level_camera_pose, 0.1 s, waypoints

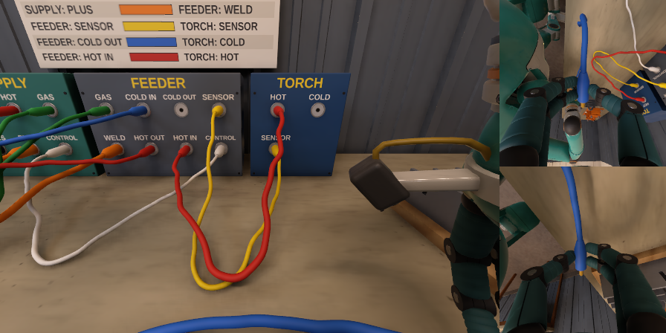R 161 144 56, 23 97 -9, 38 -1 93, 12, tips 0 -18 145, 12 11 146, -12 11 146. L -166 -83 61, 46 88 9, -16 -2 99, 12, tips 0 15 144, 12 -14 146, -12 -13 145. Base. Head 0 23. Camera 211, 0 39 92, 100 0 0
R540536264523597491538499593012t500500500i500500500m500500500 L458479265546588509484498599012t500500500i500500500m500500500 B500500500 E500500

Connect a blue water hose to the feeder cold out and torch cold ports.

R540525264524597491537500593000t500523490i500481492m500484493 L455478264546588511479499598000t500471483i500524489m500524487 E504497
